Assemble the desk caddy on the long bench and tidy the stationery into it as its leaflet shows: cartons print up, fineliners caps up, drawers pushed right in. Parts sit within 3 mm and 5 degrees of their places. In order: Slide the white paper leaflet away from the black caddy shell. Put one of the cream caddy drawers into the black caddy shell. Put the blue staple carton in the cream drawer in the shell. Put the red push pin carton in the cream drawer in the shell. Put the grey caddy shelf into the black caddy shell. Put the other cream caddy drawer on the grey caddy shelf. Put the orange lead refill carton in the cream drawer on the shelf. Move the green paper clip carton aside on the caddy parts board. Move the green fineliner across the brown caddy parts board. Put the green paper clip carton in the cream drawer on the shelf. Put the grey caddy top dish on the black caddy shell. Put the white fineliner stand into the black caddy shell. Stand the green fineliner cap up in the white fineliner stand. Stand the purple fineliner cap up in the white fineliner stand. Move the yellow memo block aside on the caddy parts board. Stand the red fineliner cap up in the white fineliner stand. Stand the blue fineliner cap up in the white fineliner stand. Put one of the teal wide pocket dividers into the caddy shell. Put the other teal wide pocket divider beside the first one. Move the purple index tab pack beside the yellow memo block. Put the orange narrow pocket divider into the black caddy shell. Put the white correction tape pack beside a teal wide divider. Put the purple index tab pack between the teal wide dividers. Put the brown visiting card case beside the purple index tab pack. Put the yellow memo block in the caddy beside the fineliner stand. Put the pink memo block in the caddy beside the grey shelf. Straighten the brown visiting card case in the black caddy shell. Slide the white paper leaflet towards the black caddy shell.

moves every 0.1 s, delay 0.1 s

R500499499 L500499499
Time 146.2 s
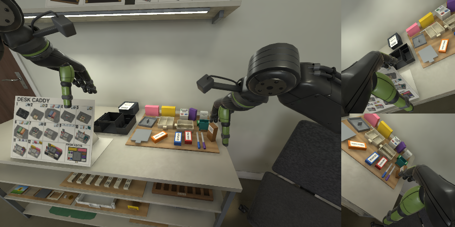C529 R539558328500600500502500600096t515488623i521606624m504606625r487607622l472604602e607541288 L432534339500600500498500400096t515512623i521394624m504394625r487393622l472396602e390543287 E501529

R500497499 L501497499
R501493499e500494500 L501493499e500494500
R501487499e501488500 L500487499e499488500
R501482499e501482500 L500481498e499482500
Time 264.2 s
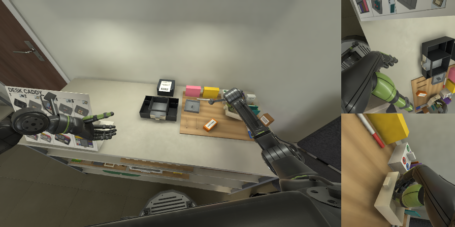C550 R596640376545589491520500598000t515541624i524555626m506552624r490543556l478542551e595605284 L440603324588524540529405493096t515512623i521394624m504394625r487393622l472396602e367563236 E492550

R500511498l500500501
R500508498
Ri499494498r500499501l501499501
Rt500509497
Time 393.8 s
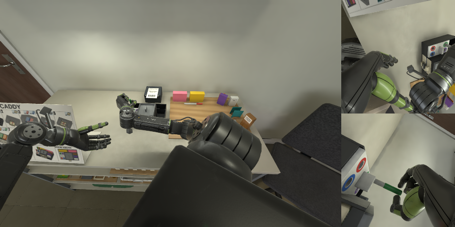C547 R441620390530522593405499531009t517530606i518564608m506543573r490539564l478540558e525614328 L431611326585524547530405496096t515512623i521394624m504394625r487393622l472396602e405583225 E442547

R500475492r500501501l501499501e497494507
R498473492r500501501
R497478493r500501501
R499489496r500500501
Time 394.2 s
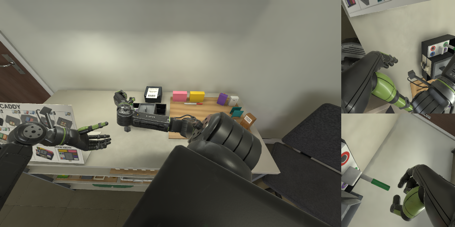C547 R441612388530522593405499531009t517530606i518564608m506543574r490540565l479539560e524612330 L431610326585524547530405496096t515512623i521394624m504394625r487393622l472396602e405583225 E442547

hold
hold
hold
R512499497504502505500t500497500i500503500
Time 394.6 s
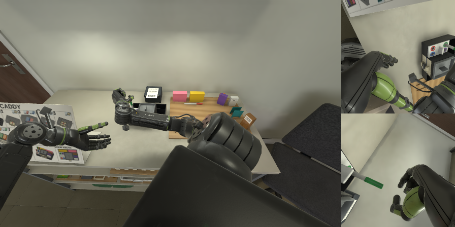C547 R440609387530522593405499531009t517530606i518564608m506543574r490540566l479539560e523612331 L431611326585524547530405496096t515512623i521394624m504394625r487393622l472396602e405583225 E442547

R525499496509504511500
R540498495512506516500
R551497493515508520500
R557493491516510522500e542503486
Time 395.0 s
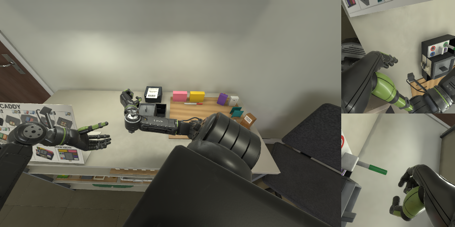C547 R454609386533515593410476536013t517527606i518567608m506543574r490540566l479539560e533614328 L431610326585524547530405496096t515512623i521394624m504394625r487393622l472396602e405583225 E442547

R559489490515511522500e538500487
R560489489513512522500e535499486
R562491487512513521500e532498484
R563496486510515520500e529499482
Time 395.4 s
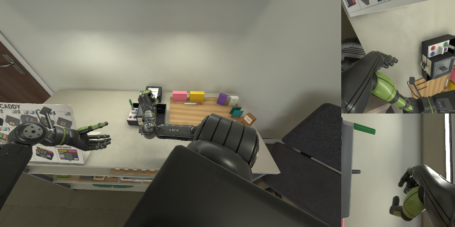C547 R480605381543509590430441540013t517527606i518567608m506543574r490540566l479539560e551614322 L431610326585524547530405496096t515512623i521394624m504394625r487393622l472396602e405583225 E442547

R563501486508516519500e525500480
R562506488506516518500
R563510489504517518500e520506466
R563514490502517518500e516511457
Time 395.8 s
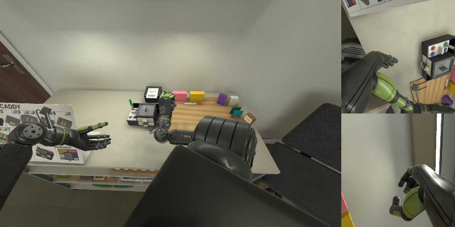C547 R507607376559514580459420544013t517527606i518567608m506543574r490540566l479539560e564613313 L430610326585524547530405496096t515512623i521394624m504394625r487393622l472396602e405583225 E442547

R564518490501517518500e513511453
R562518489499517518500e509509454
R560518487498517519500e504508454
R558518486496517519500
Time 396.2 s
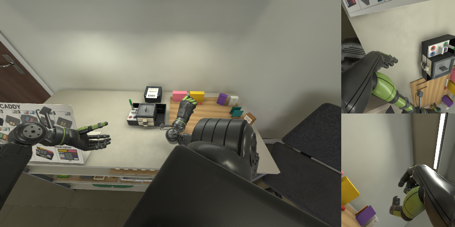C547 R535615371570532564494414550013t517527606i518567608m506543574r490540566l479539560e570616294 L430610326585524547530405496096t515512623i521394624m504394625r487393622l472396602e405583225 E442547

R557517485495517520500
R559517485494518522500
R562518484494518524500e507494470
R560518480495517525500e510490472
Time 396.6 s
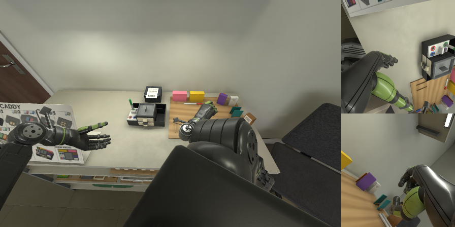C547 R560623365569559543534422553013t517527606i518567608m506543574r490540566l479539560e573616278 L430610326585524547530405496096t515512623i521394624m504394625r487393622l472396602e405583225 E442547

R556517477496517526500e509490473
R549514475498518527500e503493473
R544512474499517527500e497496473
R540513475501517527500e494499475
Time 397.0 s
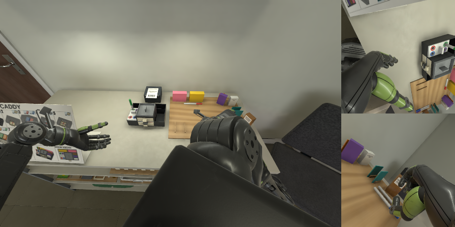C547 R583631355548584525573446542013t517527606i518567608m506543574r490540566l479539560e576612265 L430610326585524547530405495096t515512623i521394624m504394625r487393622l472396602e405583225 E442547

R536515477503518526500e492501480
R531515479506518524500e489503484
R526514481507517522500
R520512484507515518500
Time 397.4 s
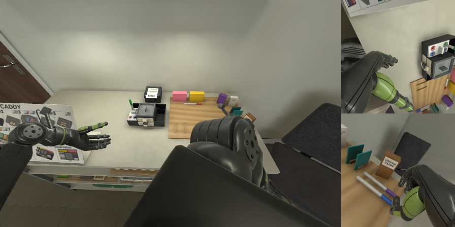C547 R597639345519596522596477517013t517527606i518567608m506543574r490540566l479539560e573612256 L430610326585524547530405495096t515512623i521394624m504394625r487393622l472396602e405583225 E442547

R516511486506513515500e498499492
R513509489505510511500e507492493
R510505493503507508500e506494496
R505502496501504504500e501498499
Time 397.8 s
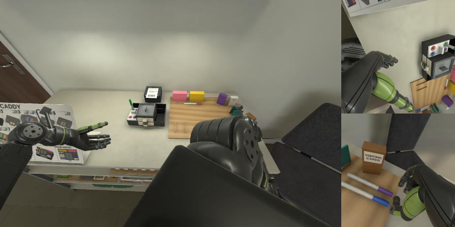C547 R604643340502596529600499497013t517527606i518567608m506543574r490540566l479539560e572611251 L430610326585524547530405495096t515512623i521394624m504394625r487393622l472396602e405583225 E442547

hold
hold
hold
hold
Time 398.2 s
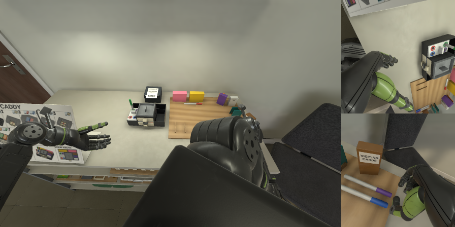C547 R604644340501596529600500496013t517527606i518567608m506543574r490540566l479539560e572611251 L430611326585524547530405496096t515512623i521394624m504394625r487393622l472396602e405583225 E442547

hold
hold
R500499500
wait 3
R499502496501499500500e501497495
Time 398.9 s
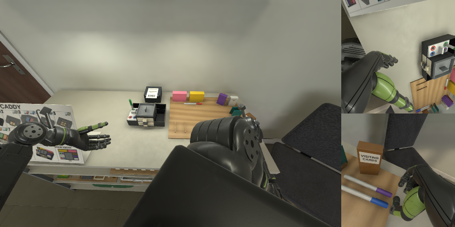C547 R604644340501596529600500496013t517527606i518567608m506543574r490540566l479539560e572611252 L430611326585524547530405496096t515512623i521394624m504394625r487393622l472396602e405583225 E442547

R498507494e502494491
R498515495e504493493
R499520498e506493496
R499518499e506495499
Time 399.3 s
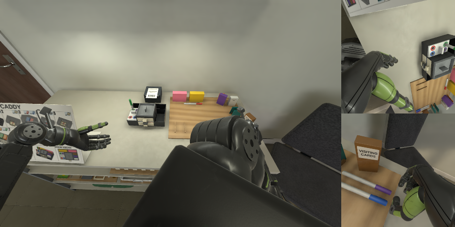C547 R603649339501596529600500496013t517527606i518567608m506543574r490540566l479539560e573609249 L430610326585524547530405495096t515512623i521394624m504394625r487393622l472396602e405583225 E442547

R499511500e505496501
R499505503
R500501505
R500499508
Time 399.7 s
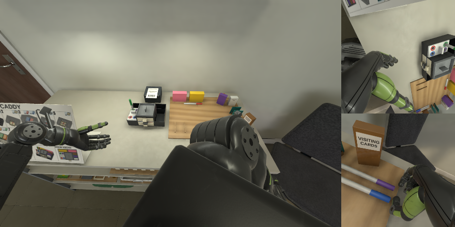C547 R603654340501596529600500497013t517527606i518567608m506543574r490540566l479539560e575608249 L430610326585524547530405495096t515512623i521394624m504394625r487393622l472396602e405583225 E442547

R500498510
R500498510
R500499508
R500499505
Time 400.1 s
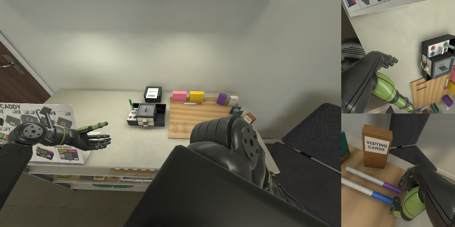C547 R603654344501596529600500497013t517527606i518567608m506543574r490540566l479539560e576609254 L430610326585524547530405496096t515512623i521394624m504394625r487393622l472396602e405583225 E442547

hold
hold
Rt500505500i500495500
hold
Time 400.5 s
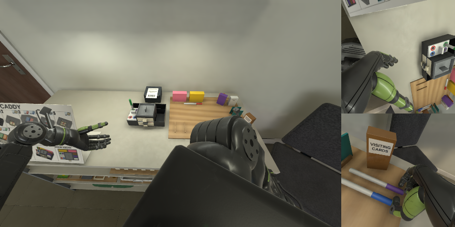C547 R603654345501596529600500497012t517528606i518566608m506543574r490540566l479539560e576609255 L430610326585524547530405495096t515512623i521394624m504394625r487393622l472396602e405583225 E442547

Ri500495500
Ri500495500
Rt500501500i501495500
Rt500501500i501494500
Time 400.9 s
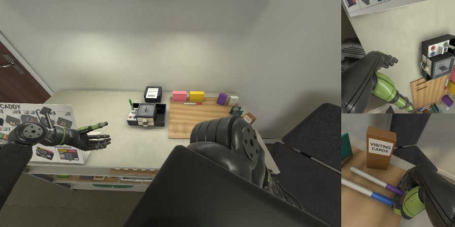C547 R603654345501596529600500497005t517532606i518560608m506543574r490540566l479539560e576609254 L430610326585524547530405496096t515512623i521394624m504394625r487393622l472396602e405583225 E442547

Rt500503500i501494500
Rt500500499i500499499
R499499499t501502498i501497497m500500499r500500499l500500499
Rt501505497i501495496m500500497r500500497l501500497
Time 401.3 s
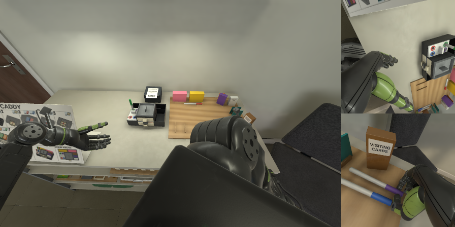C547 R603654345501596529600500497003t517532606i519557608m506543574r490540566l479539560e576609254 L430610326585524547530405495096t515512623i521394624m504394625r487393622l472396602e405583225 E442547

hold
Rt500503499m500500497r500500497
Rt500500501i500497498m500500497r500500497l501500497
Ri500498498m500500497
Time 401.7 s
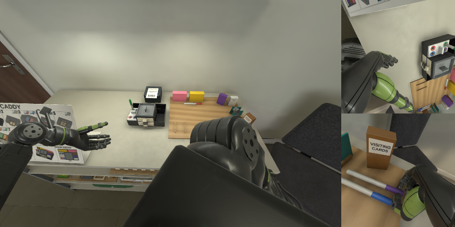C547 R603654345501596529600500497001t518534605i519557608m506543570r490540563l479539557e576609254 L430610326585524547530405495096t515512623i521394624m504394625r487393622l472396602e405583225 E442547

Rt500499500m500500497r500501498l500501498
R500498499m500501498
R499494499r500501499
R499489499
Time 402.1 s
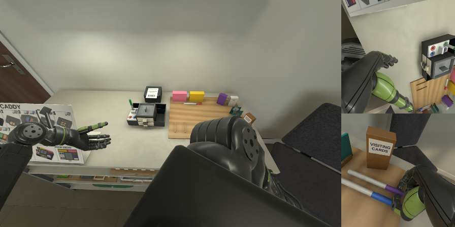C547 R603653345501596529600500497003t517533606i518558608m507544567r490540560l479540554e576609254 L430610326585524547530405495096t515512623i521394624m504394625r487393622l472396602e405583225 E442547

R500483500
R501481500
R501487500
hold
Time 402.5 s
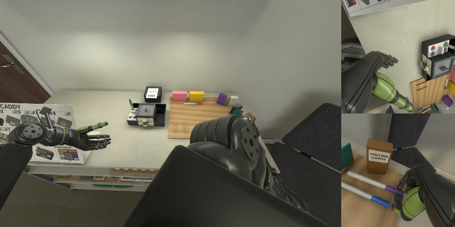C547 R603647345501596530600500497003t517533606i518558608m507544567r490541560l479540554e577608255 L430610326585524547530405495096t515512623i521394624m504394625r487393622l472396602e405583225 E442547

hold
hold
R486494506501493499500e504497501
R472488515502487498500e505496503
R462484522504482498500e504498507
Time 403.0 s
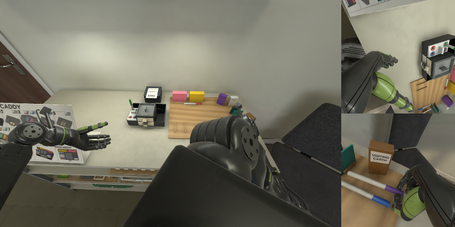C547 R601646347500595530600499501003t517533606i518558608m507544567r490541560l479540554e578607255 L430610326585524547530405496096t515512623i521394624m504394625r487393622l472396602e405583225 E442547

R455482527505478497500e505499511
R452482529505477496500e507499515
R453482530505477495500e507499519
R452483528506478493500t500501500r499501499e504501522
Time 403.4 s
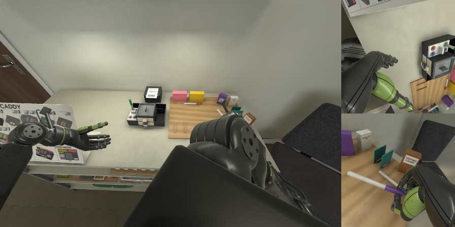C547 R582639358495594535595493531003t517533606i518558608m507544567r490541560l479540554e581607260 L430610326585524547530405496096t515512623i521394624m504394625r487393622l472396602e405583225 E442547

R450485526507479491500e502503524
R451486525507480489500e500505526
R451485525508481487500e499505529
R452485523508482485500e497505532
